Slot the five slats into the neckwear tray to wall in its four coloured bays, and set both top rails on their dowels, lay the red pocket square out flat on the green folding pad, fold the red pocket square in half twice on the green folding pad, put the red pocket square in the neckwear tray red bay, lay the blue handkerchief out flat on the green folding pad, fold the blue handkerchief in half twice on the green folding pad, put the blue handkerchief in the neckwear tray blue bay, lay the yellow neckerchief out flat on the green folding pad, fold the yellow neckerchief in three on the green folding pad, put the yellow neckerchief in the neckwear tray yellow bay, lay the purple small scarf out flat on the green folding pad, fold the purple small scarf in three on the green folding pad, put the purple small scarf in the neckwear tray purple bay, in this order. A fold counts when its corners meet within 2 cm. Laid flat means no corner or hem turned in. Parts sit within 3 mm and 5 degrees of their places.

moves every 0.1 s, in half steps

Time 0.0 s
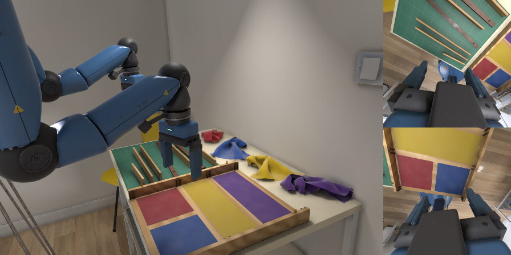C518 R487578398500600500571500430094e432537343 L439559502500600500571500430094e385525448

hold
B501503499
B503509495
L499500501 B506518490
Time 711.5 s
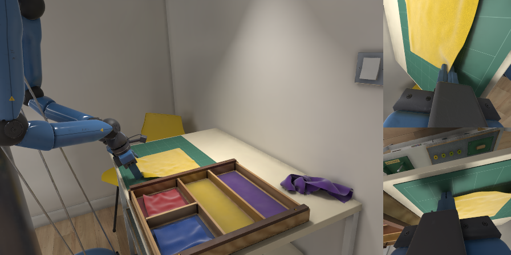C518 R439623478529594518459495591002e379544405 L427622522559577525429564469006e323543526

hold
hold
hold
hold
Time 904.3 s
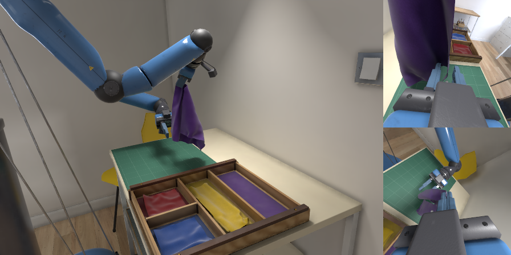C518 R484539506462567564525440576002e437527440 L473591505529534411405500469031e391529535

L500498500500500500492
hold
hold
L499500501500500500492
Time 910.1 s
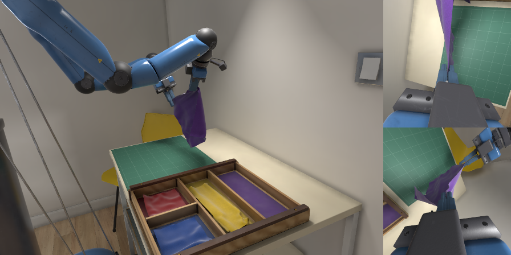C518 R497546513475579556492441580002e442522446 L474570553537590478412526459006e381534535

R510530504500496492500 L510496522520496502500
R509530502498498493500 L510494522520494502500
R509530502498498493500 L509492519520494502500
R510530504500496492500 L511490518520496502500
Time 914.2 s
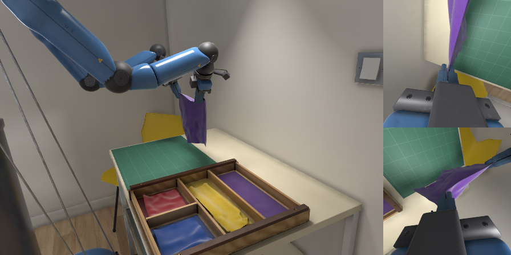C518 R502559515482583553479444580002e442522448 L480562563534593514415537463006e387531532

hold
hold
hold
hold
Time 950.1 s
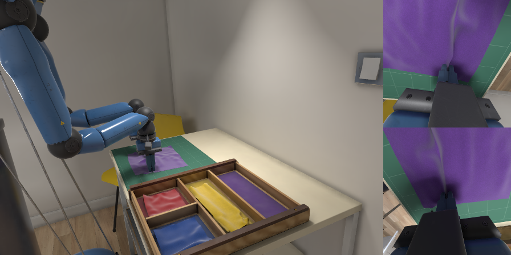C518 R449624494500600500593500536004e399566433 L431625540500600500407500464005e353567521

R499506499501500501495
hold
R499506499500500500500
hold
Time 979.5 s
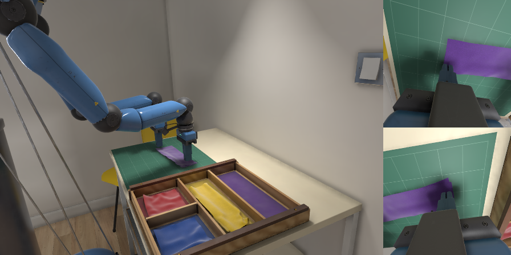C518 R487618503500600500545500411002e426554452 L451619550500600500545500410002e374562528

R509462481501496501500 L508462515500496500500
R513462477500496500500 L511460521500494500500
R513466477500496500500 L511464521501494501500
R512470481499496501500 L508470518501496501500
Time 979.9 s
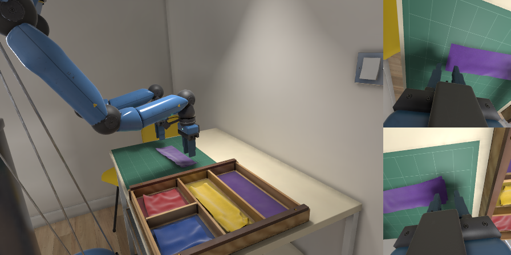C518 R490610498500600500548500412040e426555450 L453611554500600500548500412036e377561530

R508476485 L506476514500496500500
R505482491500498500500 L505484510
R501492496 L503492506
R501498499
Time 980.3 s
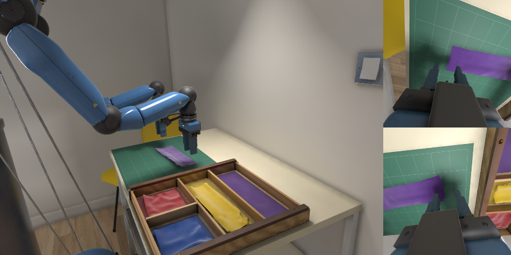C518 R491607497499600500549500413040e427554449 L454608556500600500549500413040e379560531

hold
hold
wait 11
R495506506500500500496 L503504494500500500496
R491512510 L505512488
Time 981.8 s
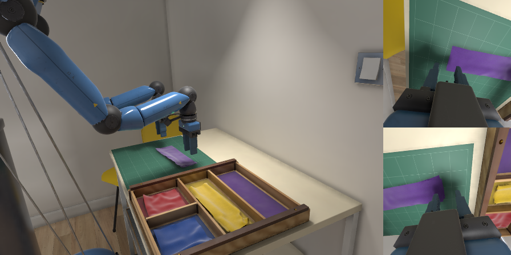C518 R491608497499600500549500413040e427554449 L454608556500600500549500413040e379560531

R485518516 L508518485
R483522519500500500506 L510524483500500500506
R480526525 L512528478
R479528527 L512528478
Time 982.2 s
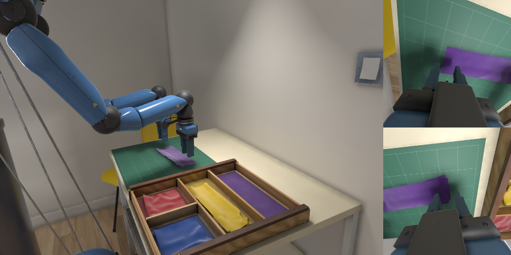C518 R487613502499600500549500413036e426555451 L457613552499600500549500413036e380560529

R481528524501500499500 L510526480
R484526521 L508524483
R487526515 L505524488
R492522509 L503522494
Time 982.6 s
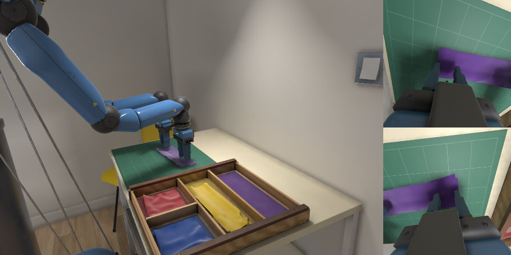C518 R483619506500600500549500413036e424554453 L458619548500600500549500413036e381559528

R496518504 L500518497
R499514501 L500514497
R500512500 L500510500
R500508500 L500506500501500499500
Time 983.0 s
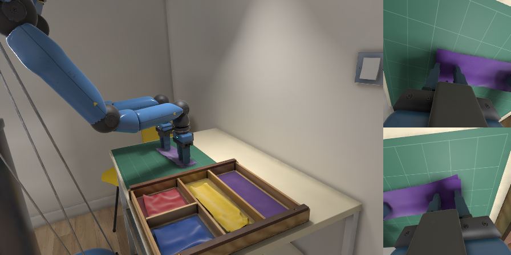C518 R483623507500600500549500413036e424554453 L459623548500600500549500413036e381559528

L500504500
hold
hold
hold
R500502500
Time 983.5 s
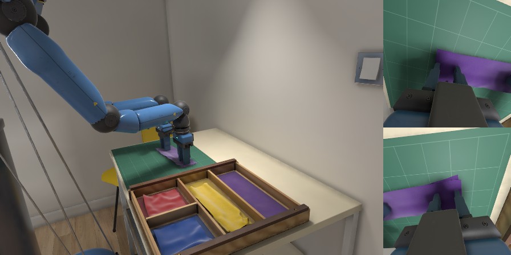C518 R483623507500600500549500413036e424554453 L459623548500600501549500413036e381560528

R500506500 L500504500
R500506500 L500506500
R500506500 L500506500
R500506500 L500506500
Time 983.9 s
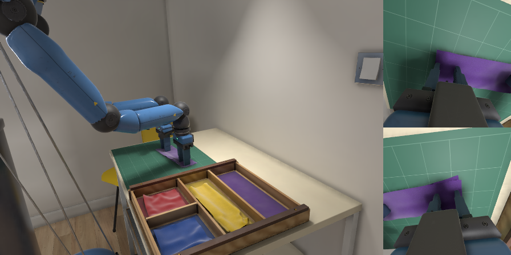C518 R483624507500600500549500413036e425554453 L459624548500600501549500413036e381559528

R500508500 L500508500
hold
hold
L500508500
R500506500500500500500
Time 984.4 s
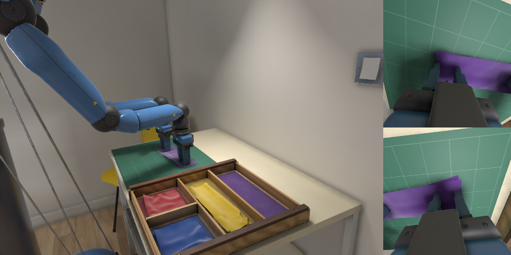C518 R483624507500600500549500413036e425554453 L459624548500600501549501413036e381559528

hold
R500508500
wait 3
R501508499499500501500
R500508500499500501494 L500508500500500500494
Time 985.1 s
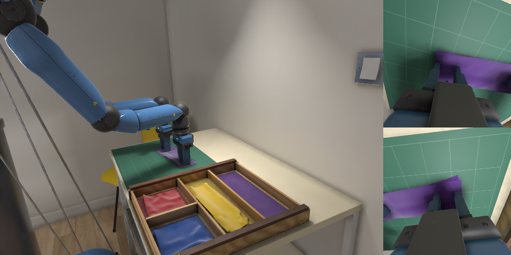C518 R483624507501600499549499413036e425554454 L459624548500600501549501413036e381559528

R499508501 L500508497
R497508503500500500490 L503508494499500501490
R497506506 L503508494
R497508506500500500493 L503508494500500500493
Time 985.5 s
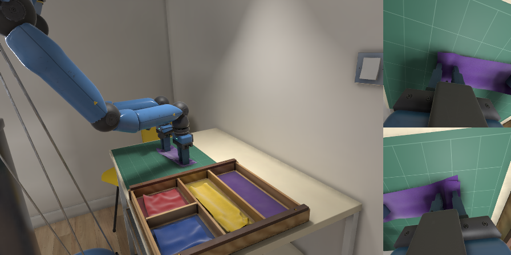C518 R483624507501600499549499413027e425554454 L459624547500600501549501413027e382559528

R496508507 L503508494
R496508504501500501495 L503508494500500500494
R496506504 L503508494
R496506504500500500495 L503508494497500500495
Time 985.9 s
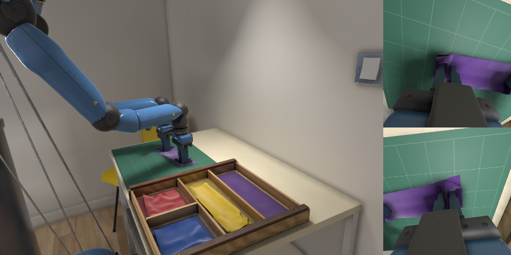C518 R482624508501600500549499413016e425554454 L460624546500600502549502413016e382559528

R496508507 L504508493
R496508507499500501494 L504506493500500500494
R496508507500500503494 L504506493500500500494
R497508503 L505508494
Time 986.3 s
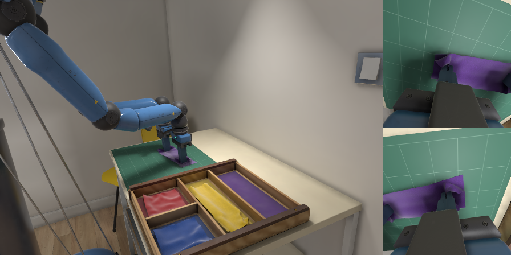C518 R481624510501600499549499413002e425553455 L460624545500600502549501413002e383559527

hold
hold
R499508501500500500500 L501506499
hold
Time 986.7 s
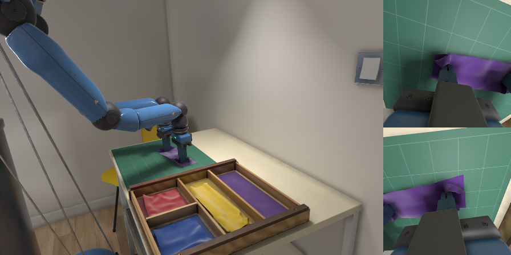C518 R481624510501600499549499413002e425553455 L461624544500600501549501413002e383559527

hold
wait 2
R499508499500500500507 L500508500500500500507
R500508497 L497508503
R501508496501500501511 L496506504497500500511
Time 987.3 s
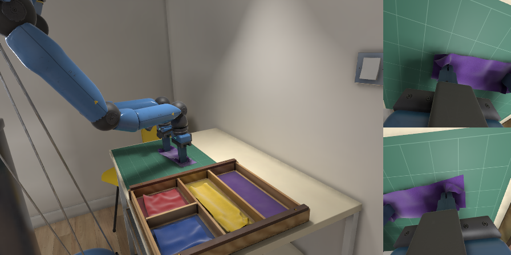C518 R481624510501600499549499413002e424553455 L460624544500600502549501413002e383559527

R503508494 L497506506
R502508491499500501514 L496506507500500500516
R502508491 L496506507
R502508491500500500506 L496506507501500501505
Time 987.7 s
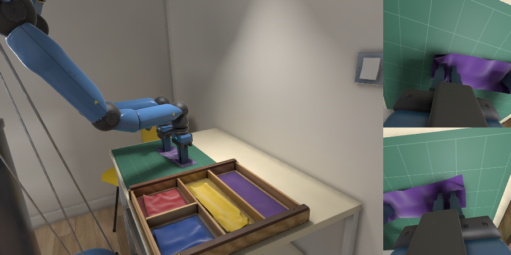C518 R482624509501600500549500413017e425553455 L460624545501600501549500413018e382559528

R502508491 L496506507
R501508493499500501505 L497506506500500500506
R502508491 L496506507
R504508493499500501506 L496508507499500501505
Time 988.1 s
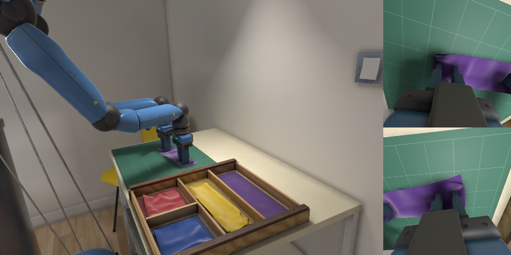C518 R482624508501600500549500413032e425554454 L459624547501600501549501413032e382559528

R504508493 L496508507
R504508493500500500505 L495508506500500500505
R502508491 L495508506
hold
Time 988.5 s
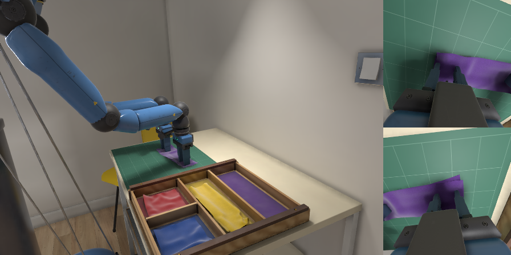C518 R483624507501600500549500413036e425554454 L459624548501600501549500413036e381559528

hold
R501508496 L497508503
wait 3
R500504497 L499504501
R501498496 L499498501
R501490496 L497488503
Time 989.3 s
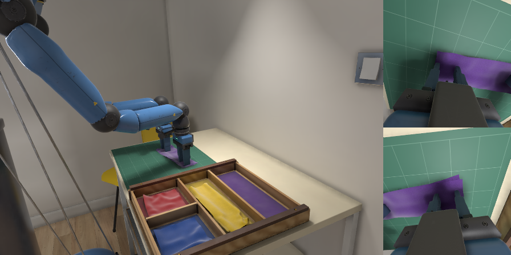C518 R483624507501600500549499413037e425554453 L459624548500600501549500413037e381560528

R503480497 L497480503
R504476493 L495476506
R505476488 L493476510
R509478484 L492478515500500503500
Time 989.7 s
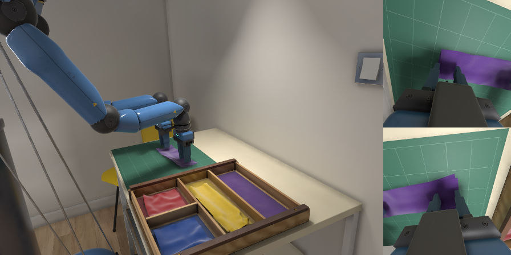C518 R484619505500600500549500413037e424555452 L458619549500600501549500413037e380560529

R512478484499502501500 L492478517
R511484488 L494482513
R507490493 L495490509
hold
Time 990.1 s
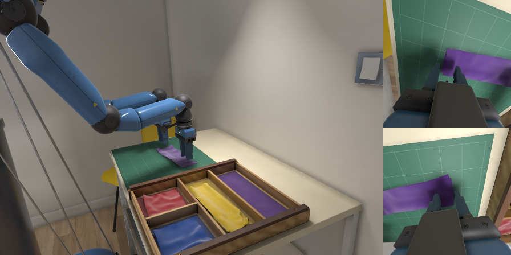C518 R486616502500600499549499413037e425555451 L456616552499600501549501413037e380560529

L499498501
hold
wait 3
R500498500
hold
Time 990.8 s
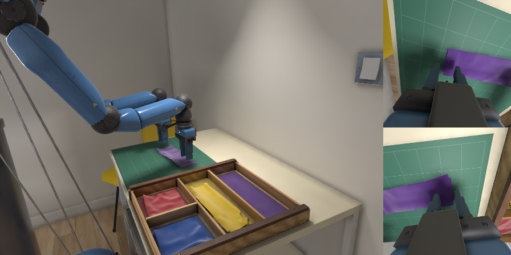C518 R486616502500600499549499413037e425555451 L456616552499600501549501413037e380560530

hold
hold
R500506500503500500505 L500504500499500499505
R500512500 L500510500
R499518499501500501500 L500518500496500499500
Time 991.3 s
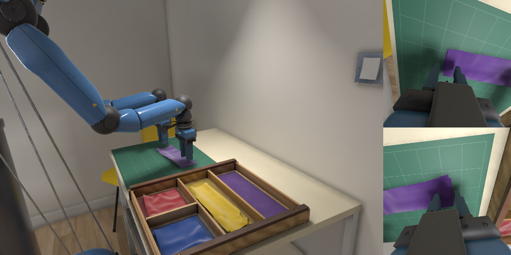C518 R486617502500600500549500413037e425555451 L456617552500600500549500413037e380560530

R499522499504500501500 L499522499494500497500
R500524500506500503497 L500524500496500496497
R500522500504498501500 L500524500497500497500
R500516500 L500518497497500497500
